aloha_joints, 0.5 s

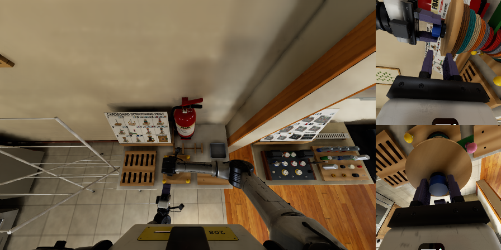R joints 28 5 -88 91 28 -88 98, 249 89 265, 0 0 -100, -19 -98 0, 39. L joints -28 22 -54 82 -125 -68 45, 146 124 250, 100 -9 0, 0 -1 -100, 24. Torso joints 699. Base. Head 0 69. Camera 216 0 1074, 36 0 -93, 0 -100 0
[-0.496, 0.378, -0.935, 1.432, -2.181, -1.186, 0.787, 0.26, 0.485, 0.083, -1.535, 1.596, 0.493, -1.535, 1.706, 0.42, 0.699, 0.000, 0.000, 0.000, 0.001, 1.201]

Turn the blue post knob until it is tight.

[-0.496, 0.379, -0.935, 1.433, -2.181, -1.186, 0.786, 0.26, 0.380, 0.072, -1.407, 1.598, 0.391, -1.588, 1.589, 0.65, 0.698, 0.000, 0.000, 0.000, 0.002, 1.201]
